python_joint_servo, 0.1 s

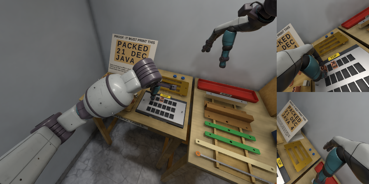R joints 88 65 -28 119 -115 95 -142, 685 -369 257, 0 0 -100, 100 0 0, 119, tips 21 -14 152, 30 130 154, 6 130 155. L joints 83 18 -58 119 29 -98 49, 648 -111 45, 0 0 -100, -93 36 0, 8, tips 22 -39 153, 24 -79 154, 9 -55 78. Torso joints 340. Base. Head -3 46. Camera 243 -4 491, 70 -3 -72, -5 -100 0
right.servo_j([1.536, 1.127, -0.489, 2.077, -2.010, 1.650, -2.478])
right.gripper.move(0.119)
right.move_thumb(0.021, -0.014, 0.152)
right.move_index(0.030, 0.130, 0.154)
right.move_middle(0.006, 0.130, 0.155)
left.servo_j([1.456, 0.318, -1.008, 2.069, 0.504, -1.713, 0.861])
left.gripper.move(0.008)
left.move_thumb(0.022, -0.039, 0.153)
left.move_index(0.024, -0.079, 0.154)
left.move_middle(0.009, -0.055, 0.078)
torso.move(0.340)
base.move(0.000, 0.000, 0.000)
head.move(-0.050, 0.800)

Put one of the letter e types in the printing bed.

right.move_thumb(0.021, -0.013, 0.152)
left.servo_j([1.472, 0.310, -0.993, 2.074, 0.526, -1.736, 0.857])
left.move_index(0.024, -0.078, 0.154)
